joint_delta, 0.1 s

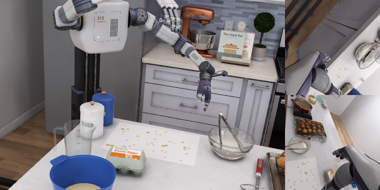R joints 113 9 -78 68 -107 93 -122, 628 17 530, 0 0 -100, 100 0 0, 96, tips 15 -12 123, 21 106 124, 4 106 125, -13 107 122, -28 104 102. L joints 17 61 -31 89 104 -38 112, 588 328 136, 61 -79 -1, -14 -12 98, 72, tips 15 12 123, 15 -106 124, 6 -44 74, -10 -40 66, -21 -39 60. Torso joints 882. Base. Camera 1818 -927 797, -76 54 -36, 55 83 7

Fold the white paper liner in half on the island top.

R500500500501500500501500 L500487478494498518545500t500500500i500500500m500500500r500500500l500500500 B500500500
